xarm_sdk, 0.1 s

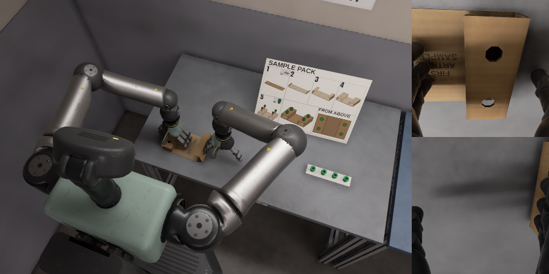R 485 -146 59, -1 0 -100, 5 100 0, 126, tips 0 -76 145, 23 71 148, 0 71 148, -23 72 147. L 496 91 24, 1 7 -100, 8 99 7, 114, tips 0 67 145, 23 -66 146, 0 -64 147, -23 -65 147. Base. Camera -99 -364 1348, 43 21 -88, 36 -93 -5
right.set_servo_cartesian([484.6, -145.7, 59.4, -179.8, -0.4, 177.0])
right.set_gripper_position(850)
right.move_thumb(0.0, -75.6, 145.0)
right.move_index(23.0, 71.2, 147.8)
right.move_middle(0.0, 71.3, 147.8)
right.move_ring(-23.0, 71.6, 147.2)
left.set_servo_cartesian([496.3, 91.4, 24.3, 176.1, 0.2, 175.5])
left.set_gripper_position(768)
left.move_thumb(0.0, 67.5, 144.9)
left.move_index(23.0, -66.4, 146.2)
left.move_middle(0.0, -64.2, 147.2)
left.move_ring(-23.0, -65.2, 147.0)
base.move(0.0, 0.0, 0.0)

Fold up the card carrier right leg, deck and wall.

right.set_servo_cartesian([486.8, -128.7, 55.9, -180.2, -0.5, 176.9])
right.set_gripper_position(847)
right.move_thumb(0.0, -75.2, 144.9)
right.move_index(23.0, 77.7, 144.7)
right.move_middle(0.0, 75.2, 146.5)
right.move_ring(-23.0, 75.2, 146.2)
left.set_servo_cartesian([494.8, 91.5, 12.5, 173.0, -0.2, 175.7])
left.set_gripper_position(822)
left.move_thumb(0.0, 67.4, 145.5)
left.move_index(23.0, -66.7, 146.3)
left.move_middle(0.0, -71.4, 146.4)
